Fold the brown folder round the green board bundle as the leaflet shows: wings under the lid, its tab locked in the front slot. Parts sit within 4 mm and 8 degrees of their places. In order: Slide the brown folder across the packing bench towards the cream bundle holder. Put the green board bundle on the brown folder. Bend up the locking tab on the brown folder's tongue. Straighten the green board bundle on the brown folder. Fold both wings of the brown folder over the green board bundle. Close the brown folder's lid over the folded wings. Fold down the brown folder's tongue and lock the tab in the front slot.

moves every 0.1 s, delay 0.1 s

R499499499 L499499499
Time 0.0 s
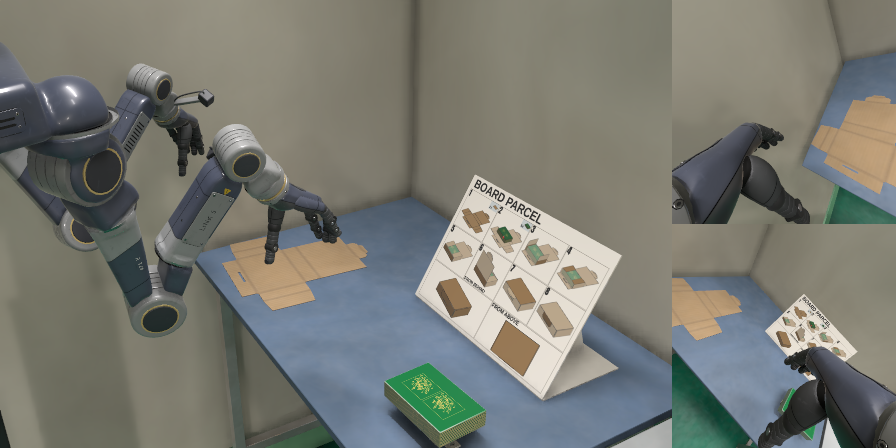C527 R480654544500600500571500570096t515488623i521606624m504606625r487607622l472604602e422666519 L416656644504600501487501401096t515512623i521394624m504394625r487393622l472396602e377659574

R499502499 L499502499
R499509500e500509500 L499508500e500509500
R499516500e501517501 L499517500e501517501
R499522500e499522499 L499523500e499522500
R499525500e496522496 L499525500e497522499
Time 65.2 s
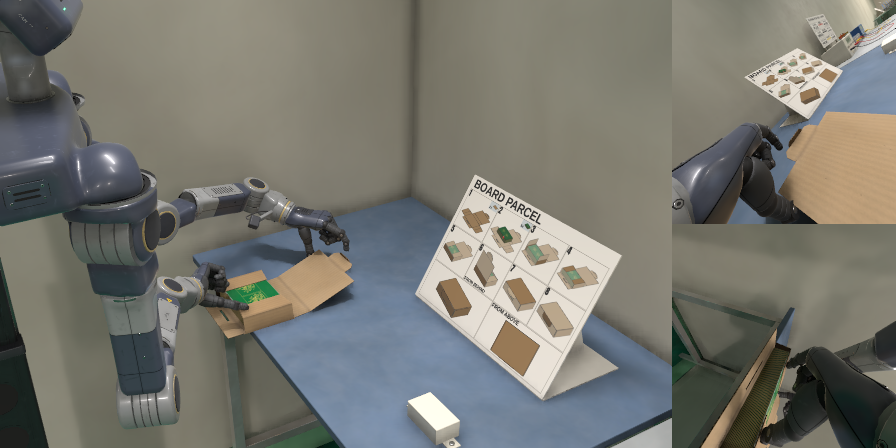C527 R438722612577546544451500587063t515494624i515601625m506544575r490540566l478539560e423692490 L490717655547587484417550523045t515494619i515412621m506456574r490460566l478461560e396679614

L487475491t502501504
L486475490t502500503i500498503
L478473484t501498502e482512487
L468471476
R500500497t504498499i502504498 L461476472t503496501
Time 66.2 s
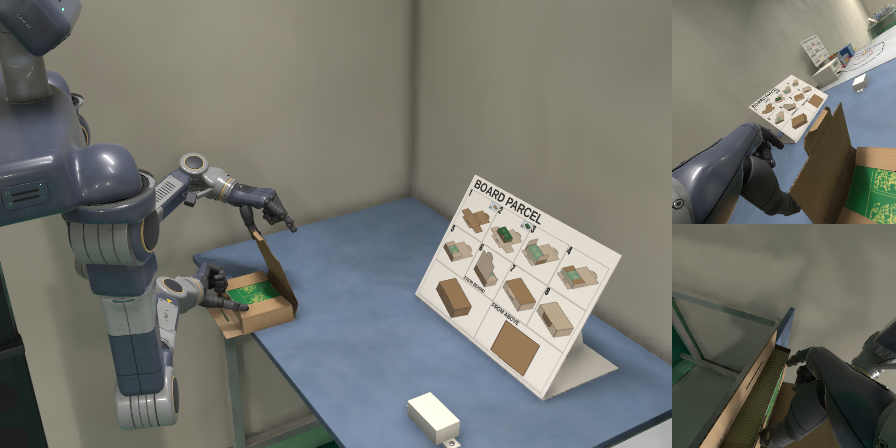C527 R438722611577546544451500587065t515493623i516604623m506544575r490540566l478539560e423692489 L457700635548586484417550523047t516494624i515409626m506456574r490460566l478461560e374692589

R484498488504500502500i500494502 L478512485501493503500
R477497484507500505500t502506502i500488504 L482512486502491506500t501507500i501496500
R476499480510500507500i499493502 L487514487504490509500t500508500i500496500
R479501479513500508500t498507502i499496500 L492516488505490512500t500508500
R485507481513498509500t498504500i500504498 L497514491505492511500t500509499i500497500
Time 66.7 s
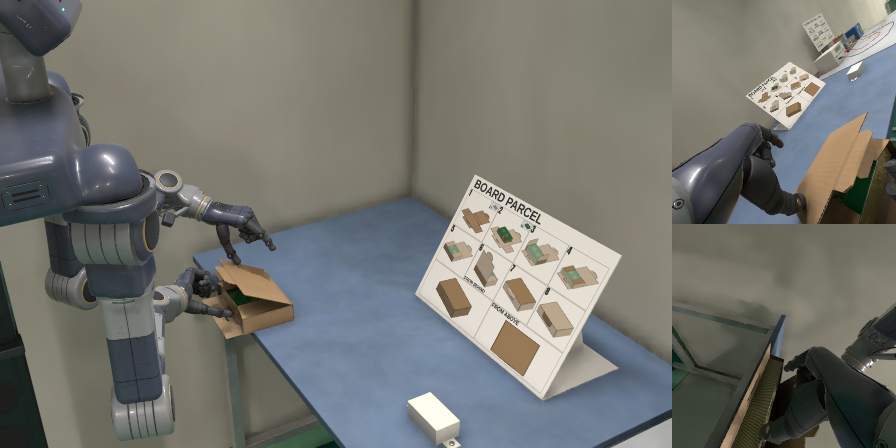C527 R428721604574546549451486586054t518498625i515591628m506544575r490540566l478539560e423692480 L447707629540592496409540512054t517499625i515404626m506456574r490460566l478461560e366692573

R491512485511496509500t498504499i500503497 L501512494504494509500t500508499i500497500
R497515489510494509500t499503498i500501498 L502511495503494508500t500508499i500496500
R501516493509492508500i500497497e506497489 L502510495503494507500
R505515496508490507500t500503496i500496494e511498494 L504509495504495507500t501506498i500496499
R507512499507490507500t500505494i500496493e512499499 L505509495504495507500t501503498i500497499
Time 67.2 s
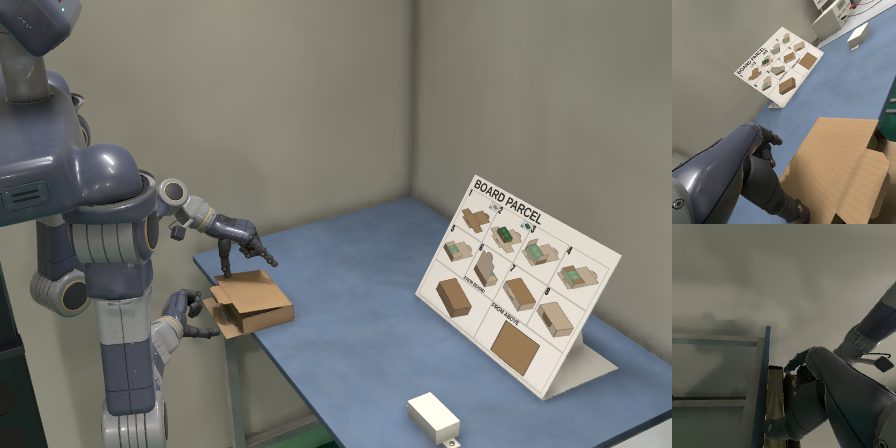C527 R425729598560545566446462575047t515504624i515589625m506544575r490540566l478539560e425690472 L447714626524597507403524503067t516510623i515400626m506456574r490460566l478461560e362691570

R505507500504493505500t500506500i500496501m500500499r500500499 L506509495503495507500t501504498i500495498
Rt500499500i500500499m500500499r500500499 L507509496503495508500t503502499
R500500500501500500500t500501498i500499499r499500500 L505507497503495508500t501500500
Rt500508496i500493497m500500499r500500499l501500499 L503505498503495508500t502497501
Rt501514497i501487499m500500497r500500497l501500497 L502505499502494508500t501495502
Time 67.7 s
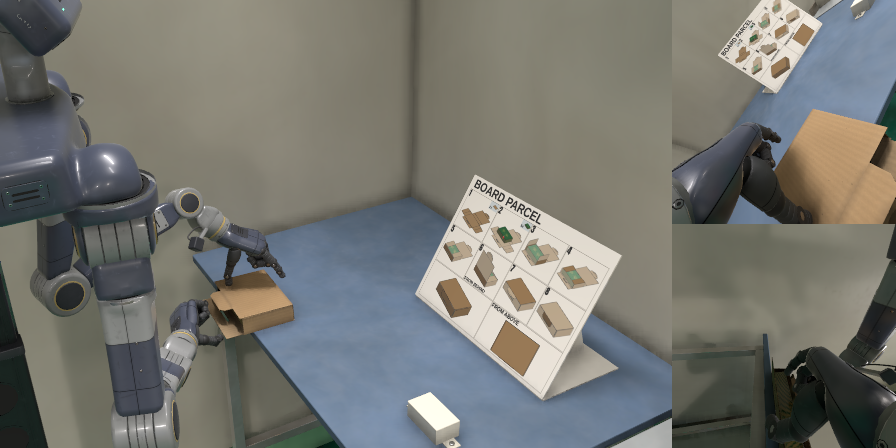C527 R427732599552544573443455568040t515509620i515584620m506544574r490540566l478539560e427690472 L450719624508599514401509494073t518514621i515395623m506456574r490460566l478461560e362691572

Ri501490499m500500497 L503504499502494508500t501494502
Rt500503500i500497500m500500497r500500497l501500497 L503505499503494508500t501493502
Rt500498500i500503500m500500497r500500497l501500497 L502505500503494509500t501493502
Rt499496500i499504500m500500497 L501505501502494509500t501493502
Rt500496500i500503500m500500497r500500497l500500498 L501505501502494508500t501494501
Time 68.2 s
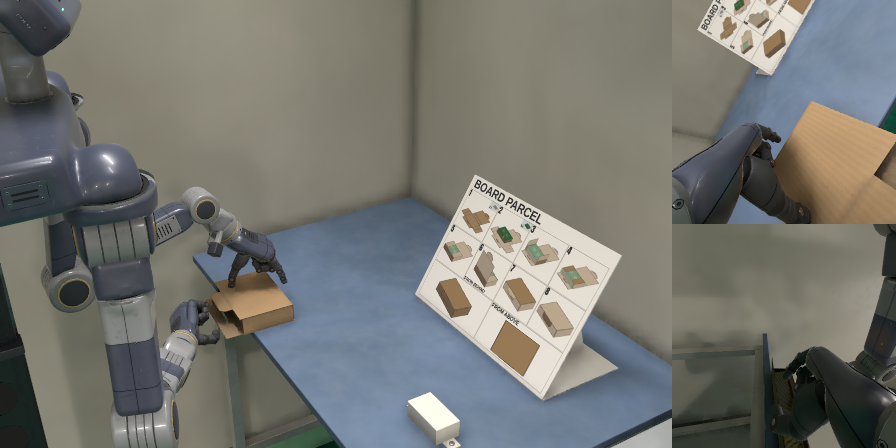C527 R427731599552544573443455568026t516519618i516576619m506544569r490540561l479539555e427690472 L450722625489598519402493483070t517510623i515395623m506456574r490460566l478461560e366692579

Rt499492498i499505496m500500503r500500502l500500501 L500503501502495505500t501496500
Rt501495495i500505495m500500506l499501504 L500501500501498502500
Rt500494500i500507500m500500506r500500503 Lt502499500
Rt500496502i500505502r500500502l500500503
Rt498497502r500500502 Lt502500500
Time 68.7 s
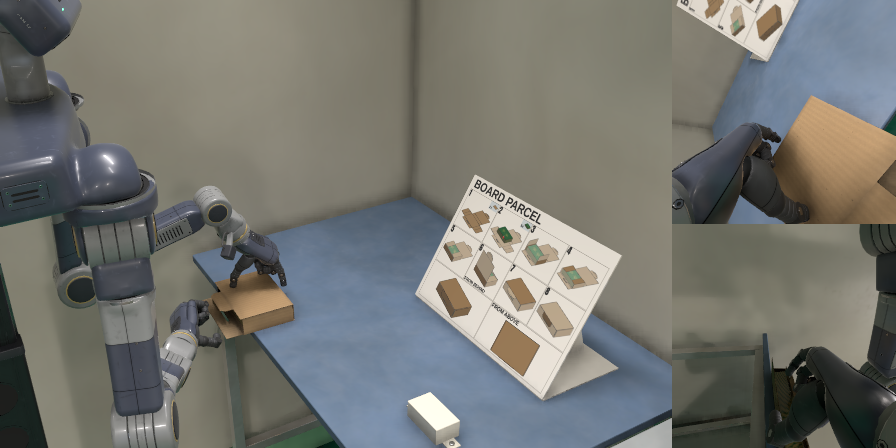C527 R427731599552544573443455569039t516510616i515584617m506544573r490540563l478540558e427690472 L450722625481596521404486477068t517509623i515395623m506456574r490460566l478461560e368692581

Rt497499501r500500502
R499499499t500499500r500500502l500500501
Rt501500500
hold
hold
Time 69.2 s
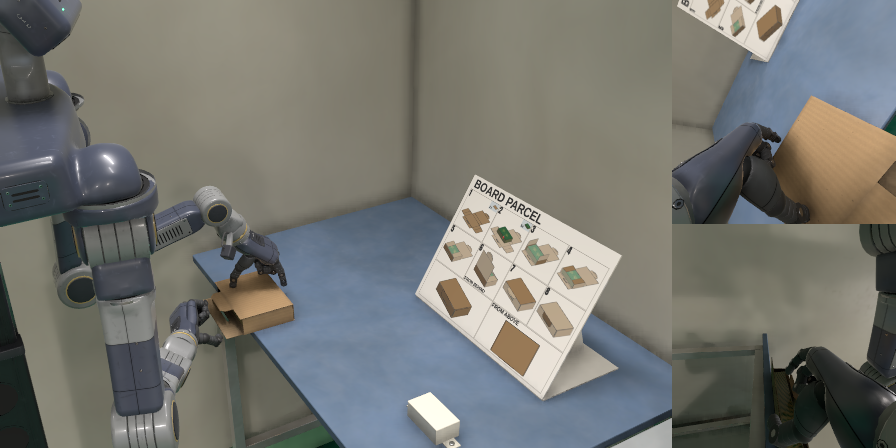C527 R426731599552544573443455568041t515508617i515585618m506544574r490540566l478539560e427690472 L450722625481596521404486477068t517509623i515395623m506456574r490460566l478461560e368692581

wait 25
R498497501498502497500t500499502i500502503 L500499497501502499500
R495494503496505494500t500497504i499503506 L500498495501504499500
R493492505495508492500t500496506i500502506 L497497494
R492492506493510491500t500498504i500501503 L493498495
R492492506493512491500t500496503i500505502 L493499497
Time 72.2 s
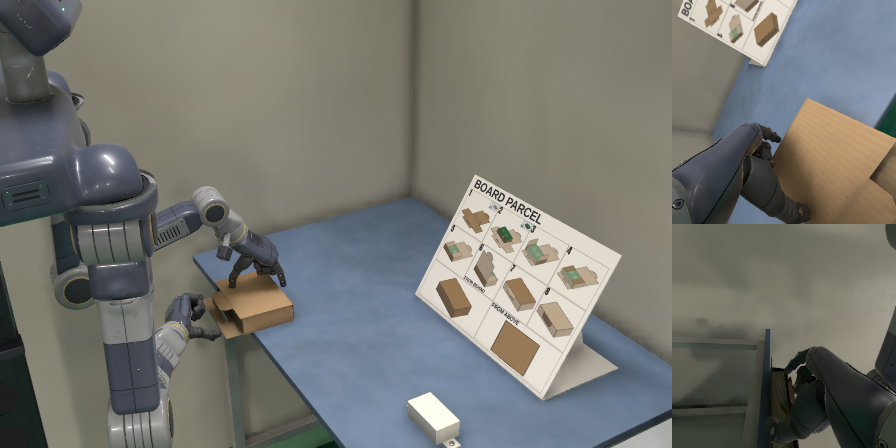C527 R425728601565544563447467578047t515504623i515589624m506544574r490540566l478539560e424691476 L449722624483596522403487481068t518508623i515395623m506456574r490460566l478461560e366692579

R493495505493513491500t499499501i500503501 L497499499500500500500
R494499505492513491500t502492500i500507500
R494500505493514492500t500497500i500502500 L500500499t499500500
R496501505495514493500t500491500i500507500
R497501506496515493500t499497500i500502500
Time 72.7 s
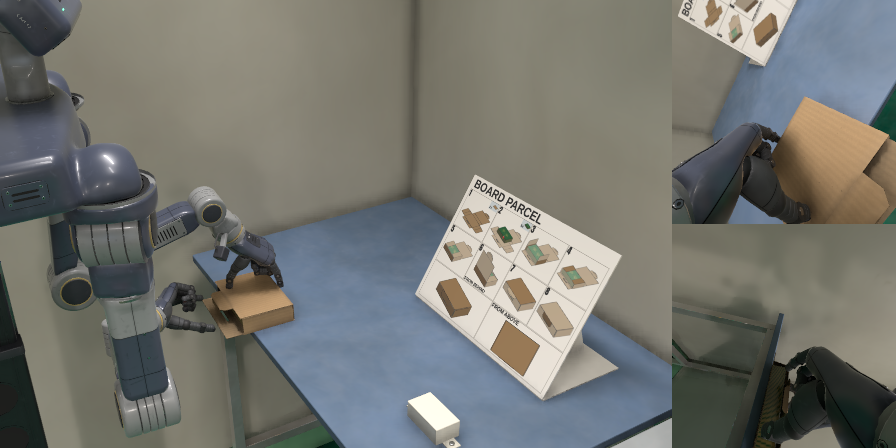C527 R423727603584539538465484593059t515496625i515598625m506544574r490540566l478539560e423692491 L449722623483596522403487481068t518508623i515395623m506456574r490460566l478461560e366692578

R501502509496515494500t500491498i501508498
R505501512496514495500
R510500513498509497500
R513500512499504499500t500498500
R511500510 Lt499500500
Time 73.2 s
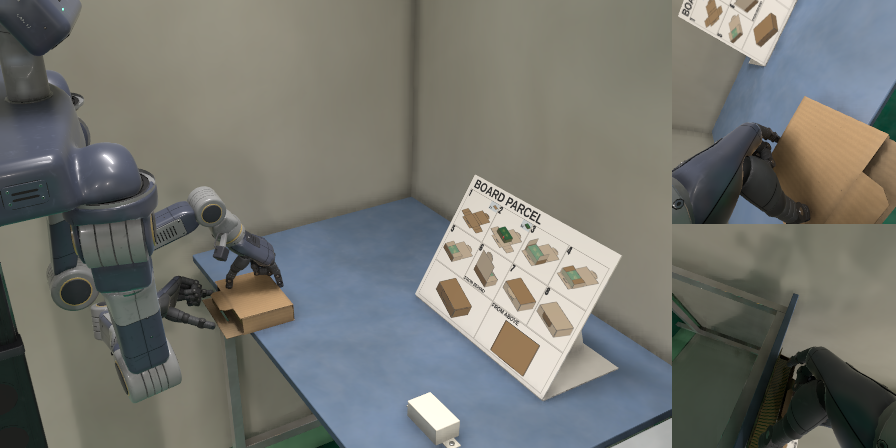C527 R427728609593533518484492598072t515488623i516606624m506544574r490540566l478539560e420690507 L449722623483596522403487481068t517508623i515395623m506456574r490460566l478461560e366692578

R506499508
R501499506
R498499505
R496499504
R497500503
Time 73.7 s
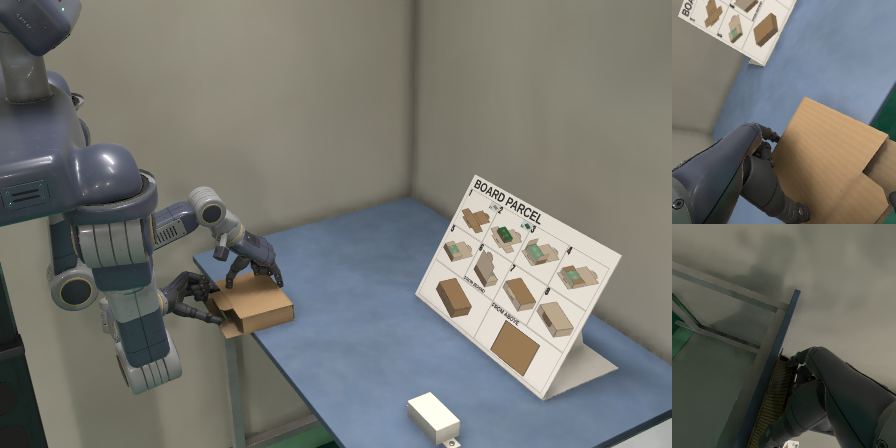C527 R428728612593534518484492598071t515488623i516605624m506544574r490540566l478539560e419689511 L449722623483596522403487481068t517508623i515395623m506456574r490460566l478461560e366692578

R498500502 Lt499500500
R498499501
hold
hold
R500499497i499502499
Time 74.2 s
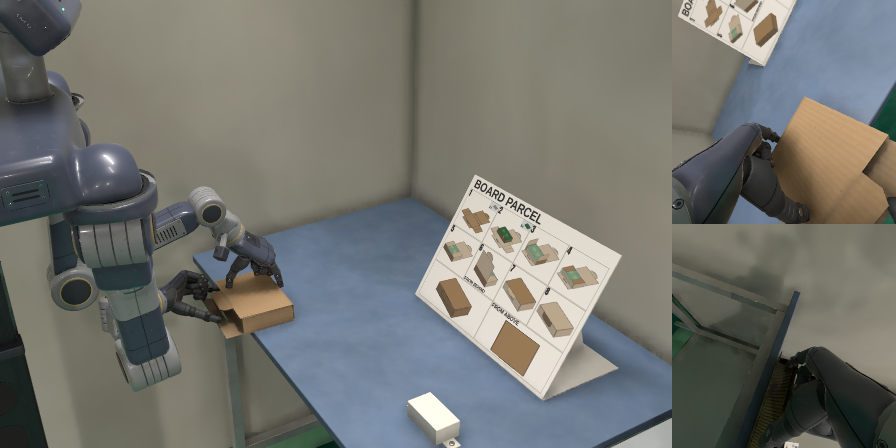C527 R428728613592534518484492598071t515488623i516604624m506544574r490540566l478539560e419689512 L449722623483596522403487481068t516508623i515395623m506456574r490460566l478461560e366692578

R502499494i499503499
R502500491i500501499
R501500489i500500501
R501499492
Ri500500501
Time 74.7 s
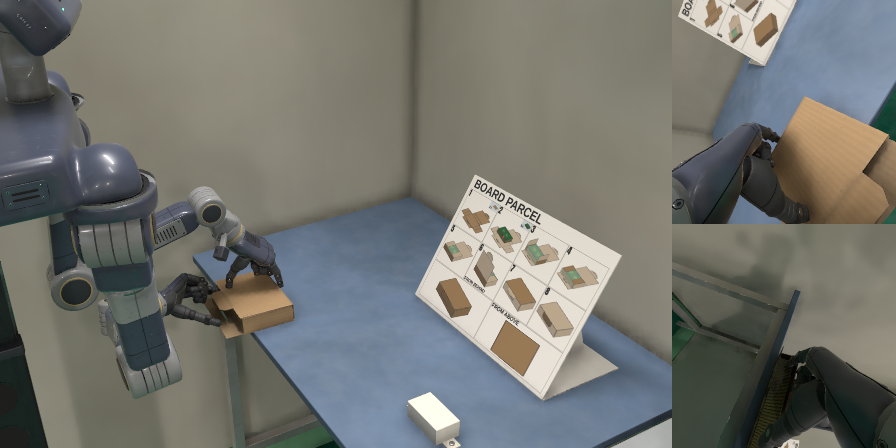C527 R428727610592534518484492598072t515488623i515606623m506544574r490540566l478539560e420690508 L449722623483596522403487481068t516508623i515395623m506456574r490460566l478461560e366692578

R500500499
hold
hold
hold
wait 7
R499499495499495500500
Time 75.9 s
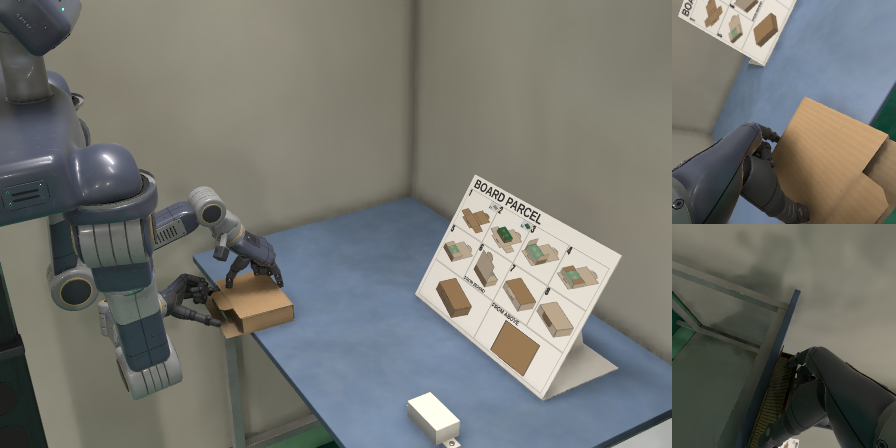C527 R428728610592534518484492598072t515488623i515606624m506544574r490540566l478539560e420690508 L449722623483596522403487481068t516508623i515395623m506456574r490460566l478461560e366692578

R498499492498490499500
R499499489497487499500
R499499488497484499500
R501499490497483498500
R503500492497483498500
